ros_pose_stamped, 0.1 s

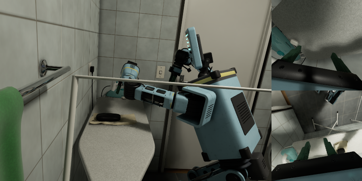R 367 -11 1097, 18 18 -97, -71 70 0, 46. L 670 163 995, 35 -1 -94, -12 99 -6, 102. Camera -317 1166 1374, 63 -74 -25, -74 -66 9
right_pose: {position: {x: 0.3666, y: -0.0115, z: 1.0965}, orientation: {x: -0.382, y: 0.915, z: 0.047, w: 0.118}}
right_gripper: {position: 0.0458}
left_pose: {position: {x: 0.6695, y: 0.1626, z: 0.9950}, orientation: {x: -0.062, y: 0.982, z: -0.019, w: 0.179}}
left_gripper: {position: 0.1021}

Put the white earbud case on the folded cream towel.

right_pose: {position: {x: 0.3666, y: -0.0117, z: 1.0969}, orientation: {x: -0.382, y: 0.915, z: 0.047, w: 0.119}}
left_pose: {position: {x: 0.6965, y: 0.1176, z: 0.9960}, orientation: {x: 0.002, y: 0.978, z: -0.024, w: 0.209}}
